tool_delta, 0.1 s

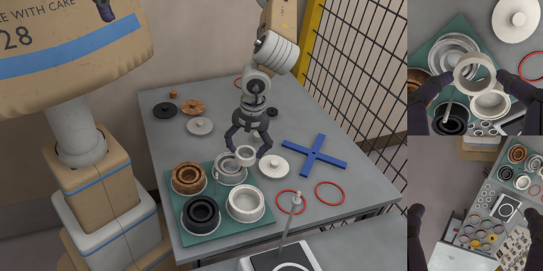R -179 155 342, 0 100 0, 78 0 63, 126, tips 0 -74 146, 0 74 147. L 112 623 593, -1 100 0, 95 1 -31, 52, tips 0 35 146, 0 -34 147. Base. Camera 740, -1 69 72, 100 1 0

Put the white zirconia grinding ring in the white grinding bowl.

R500500500500500500500 L466512500500500500485t500490498i500514497 B500500500
